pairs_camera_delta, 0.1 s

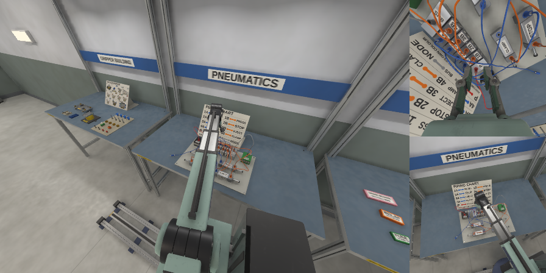R 74 -5 1024, 0 76 65, -88 31 -37, 24. Base. Camera 852, 0 -76 -65

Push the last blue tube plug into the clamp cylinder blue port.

position x=-43 y=+15 z=-1 rotation rx=-6.0 ry=+14.6 rz=+9.8 | base forward=+0 left=+0 turn_left=+0.0
